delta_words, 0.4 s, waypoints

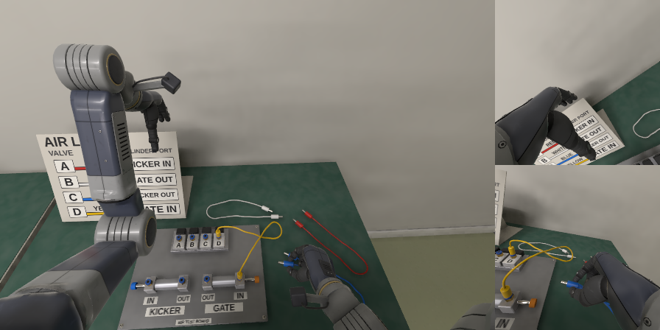R 115 598 201, -40 88 25, 24 -16 96, 2, tips 15 34 124, 16 59 126, 7 44 68, -10 42 60, -21 40 55. L -219 351 438, 0 100 0, 5 0 -100, 96, tips 15 12 123, 21 -106 124, 4 -106 125, -13 -107 122, -28 -104 102. Base. Camera 695, 0 74 68, 100 0 0

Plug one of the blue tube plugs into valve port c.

R left 30 up 55 away 11 tipaway 11 ccw 17 tipright 17 close 2t501505499i501495499m500500500r500500500l501500500 L right 0 B500500500
